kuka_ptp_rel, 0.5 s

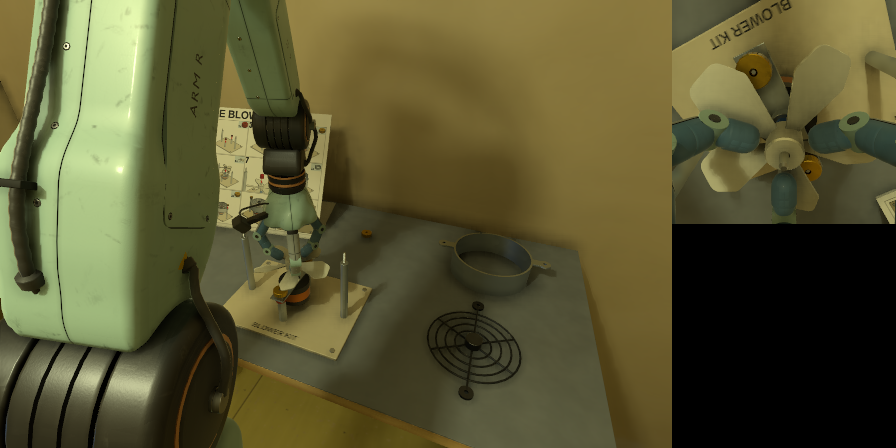R joints -15 17 125 -4 32 -17, 361 99 104, -1 0 -100, 82 57 -1, 36, tips 0 -26 133, 22 13 133, -22 13 133. Torso joints 280. Base. Camera -113 -190 526, 78 34 -53, 39 -92 0

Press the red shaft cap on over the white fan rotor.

PTP_REL {A1 -4.02, A2 -5.07, A3 -5.58, A4 0.07, A5 10.82, A6 3.54}
